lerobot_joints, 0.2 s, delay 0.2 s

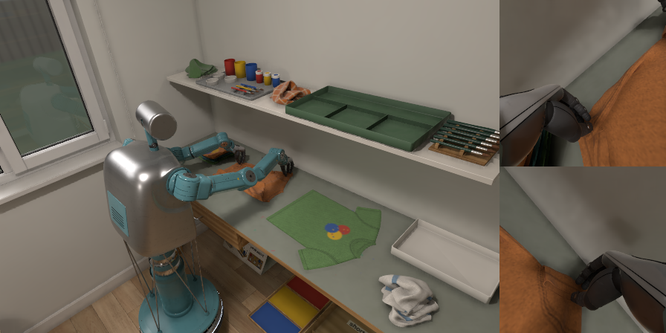R joints 76 4 -39 33 32 -49 6, 761 -147 821, 9 2 -100, 98 20 9, 16, tips 15 32 124, 21 62 125, 4 62 125. L joints 62 14 -43 74 17 -78 42, 671 150 821, 0 0 -100, -99 -12 0, 4, tips 16 -38 123, 21 -55 124, 4 -59 124. Torso joints 234. Base. Camera -424 -1249 1875, 54 66 -52, 73 -68 -9
{"right_j1.pos": 76.0, "right_j2.pos": 4.4, "right_j3.pos": -38.6, "right_j4.pos": 32.9, "right_j5.pos": 32.3, "right_j6.pos": -49.1, "right_j7.pos": 5.6, "right_grip.pos": 16, "right_thumb_x.pos": 15.1, "right_thumb_y.pos": 31.7, "right_thumb_z.pos": 124.5, "right_index_x.pos": 21.3, "right_index_y.pos": 62.4, "right_index_z.pos": 125.4, "right_middle_x.pos": 4.0, "right_middle_y.pos": 62.4, "right_middle_z.pos": 125.0, "left_j1.pos": 61.9, "left_j2.pos": 14.4, "left_j3.pos": -42.8, "left_j4.pos": 73.8, "left_j5.pos": 17.2, "left_j6.pos": -78.0, "left_j7.pos": 42.1, "left_grip.pos": 4, "left_thumb_x.pos": 15.6, "left_thumb_y.pos": -38.1, "left_thumb_z.pos": 122.8, "left_index_x.pos": 20.8, "left_index_y.pos": -55.2, "left_index_z.pos": 124.4, "left_middle_x.pos": 4.0, "left_middle_y.pos": -58.7, "left_middle_z.pos": 124.4, "t1.pos": 233.5, "forward.pos": 0.0, "left.pos": 0.0, "turn_left.pos": 0.0}

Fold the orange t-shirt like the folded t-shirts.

{"right_j1.pos": 76.7, "right_j2.pos": 3.3, "right_j3.pos": -38.4, "right_j4.pos": 29.3, "right_j5.pos": 32.8, "right_j6.pos": -46.9, "right_j7.pos": 4.1, "right_grip.pos": 17, "right_thumb_x.pos": 15.1, "right_thumb_y.pos": 31.6, "right_thumb_z.pos": 124.5, "right_index_x.pos": 21.3, "right_index_y.pos": 62.5, "right_index_z.pos": 125.4, "right_middle_x.pos": 3.6, "right_middle_y.pos": 61.9, "right_middle_z.pos": 125.2, "left_j1.pos": 61.5, "left_j2.pos": 14.2, "left_j3.pos": -42.9, "left_j4.pos": 73.1, "left_j5.pos": 16.5, "left_j6.pos": -77.3, "left_j7.pos": 42.6, "left_grip.pos": 7, "left_thumb_x.pos": 15.5, "left_thumb_y.pos": -35.7, "left_thumb_z.pos": 124.0, "left_index_x.pos": 20.8, "left_index_y.pos": -56.2, "left_index_z.pos": 124.9, "left_middle_x.pos": 4.1, "left_middle_y.pos": -57.9, "left_middle_z.pos": 123.8, "t1.pos": 233.4, "forward.pos": 0.0, "left.pos": -0.2, "turn_left.pos": 0.0}
